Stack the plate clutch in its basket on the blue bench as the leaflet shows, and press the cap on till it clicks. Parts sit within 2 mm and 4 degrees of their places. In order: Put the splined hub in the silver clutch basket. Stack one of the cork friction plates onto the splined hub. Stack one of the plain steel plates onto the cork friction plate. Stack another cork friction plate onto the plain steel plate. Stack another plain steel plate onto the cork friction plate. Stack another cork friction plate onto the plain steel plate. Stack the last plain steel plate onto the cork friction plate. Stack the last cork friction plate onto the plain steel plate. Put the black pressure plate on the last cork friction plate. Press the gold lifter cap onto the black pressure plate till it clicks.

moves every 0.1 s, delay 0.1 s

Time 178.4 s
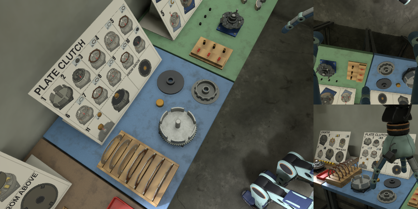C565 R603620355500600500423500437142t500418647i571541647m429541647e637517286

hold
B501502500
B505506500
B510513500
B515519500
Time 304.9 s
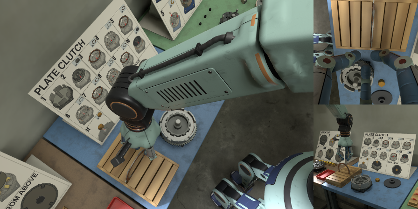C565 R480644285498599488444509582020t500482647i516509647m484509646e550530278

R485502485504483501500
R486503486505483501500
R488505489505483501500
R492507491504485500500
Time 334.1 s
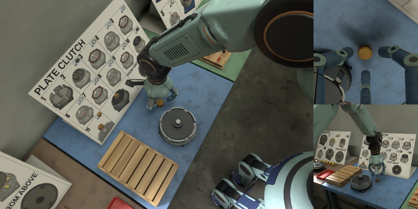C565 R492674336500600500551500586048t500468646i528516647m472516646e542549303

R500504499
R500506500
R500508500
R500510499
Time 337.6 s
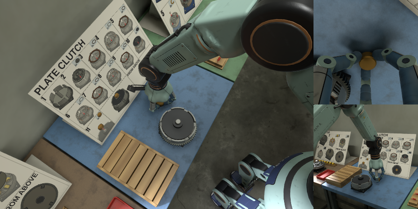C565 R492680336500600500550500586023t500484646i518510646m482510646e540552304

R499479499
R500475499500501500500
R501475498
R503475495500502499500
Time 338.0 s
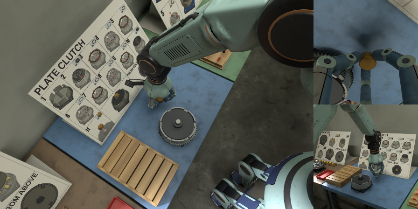C565 R492670335499600500551500586023t500484646i518510646m482510646e544546302

R505475492500504499500
R507477490500505500500
R508478488500505500500
R509482487500506500500
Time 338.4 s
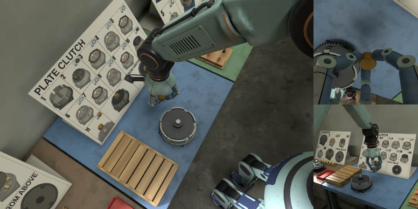C565 R495659331500600500557500582023t500484646i518510646m482510646e549538297

R510487485500507500500
R511493481500507499500
R512496479500508499500
R513498478499508500500
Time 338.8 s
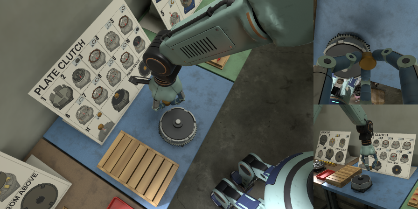C565 R499656323500600501566499575023t500484646i518510646m482510646e553532292

R513500478499508500500
R513501479500508500500
R512502481500508499500
R510503485500506500500i474487485m525486485
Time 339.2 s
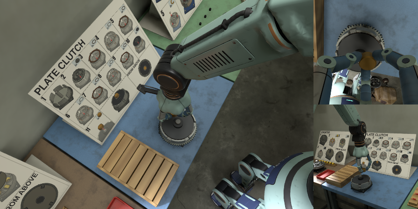C565 R504656313500600501574499567023t500484646i518510646m482510646e556529288

R508505488499504500500
R504506494
R501507498500501499500
R500505500
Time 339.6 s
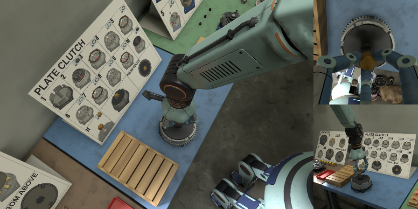C565 R506659310500600500577500564023t500484645i518511646m482511646e556529287

R500502500500500500500
hold
hold
R500501501
R500502500
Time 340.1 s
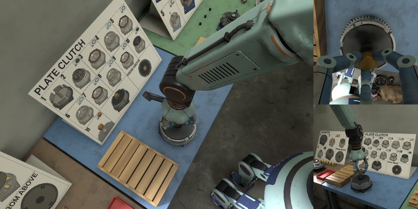C565 R506659310500600500577500564023t500484645i518511646m482511646e556529288

R501503500
R501503500
R501504500501500501500
R501504500t500518490i475486484m526487484
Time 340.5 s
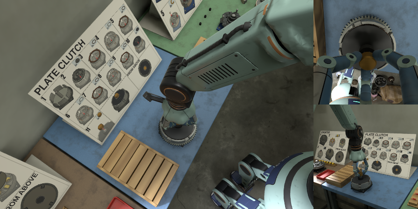C565 R507661310500600501577500564023t500484645i518511646m482511646e555529288

R500504500500500500500
R500504500
hold
R501501500
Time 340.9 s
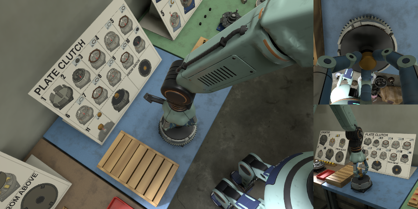C565 R507662310500600501577500564023t500484645i519511646m482511646e554530288

hold
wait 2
R500501500
R500502500
R500502500
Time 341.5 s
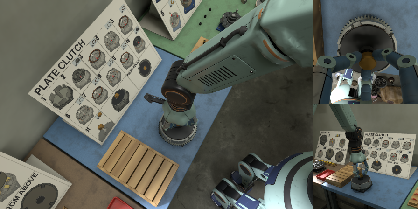C565 R507663310500600501577500564023t500484645i519511646m482511646e554530288

R500502500
R500503500
R500503500
R500504500
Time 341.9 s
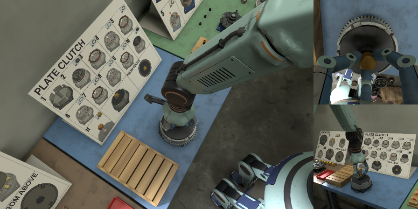C565 R507663310500600501577500564023t500484645i519511646m482511645e554531289

R500505500
R500506500
R500506500
R500506500
R500507500
hold
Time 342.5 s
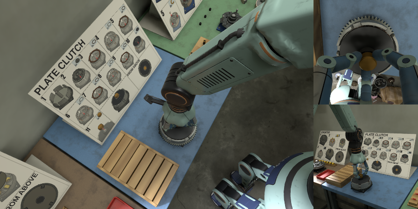C565 R507664310500600501577500564022t500484645i519510645m482511645e553531289

R500507500
Ri474488485m525486485
R500507501
hold
Rt500519490i475486485m524486485
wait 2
R500506500
R500505500
hold
R501504500
R501503500
R500502500
R500501500
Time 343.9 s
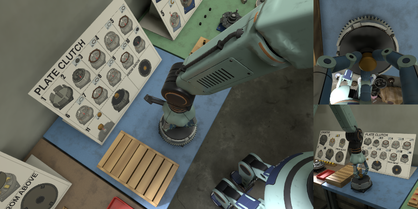C565 R507664310500600501577500564022t500484645i518510645m482510645e553531289

R500500500
R500499500
R500498500
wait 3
R500498500
hold
R500497500
hold
hold
R500497500
hold
hold
Rt500510496i486493494m513493494
Rt500499500i499500500m501500500
Rt500498500i502501500m498501500
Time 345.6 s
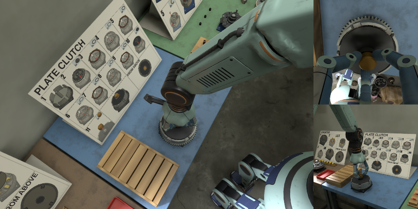C565 R507664310500600501577500564024t500484646i519511646m481511646e554531289

Rt500496499i503502499m497502499
Rt500487500i509505500m492505500
Rt500484500i511507500m488507500
Rt500488501i507504501m492505501
